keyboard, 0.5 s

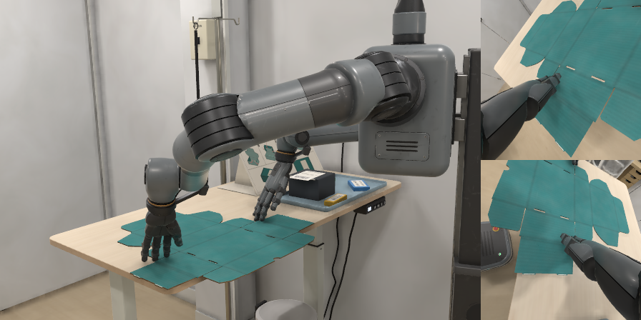R 134 470 1526, 42 90 13, -86 44 -27, 29, tips 58 103 74, 33 143 96, 6 153 101, -22 145 97. L -172 479 1133, 15 93 -33, 39 -36 -85, 28, tips 58 -103 74, 33 -143 96, 6 -152 102, -22 -144 97. Base. Camera 1392, -1 21 98, 100 3 0

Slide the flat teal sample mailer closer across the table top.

R> x3 L> x3 B -20 0 0.0
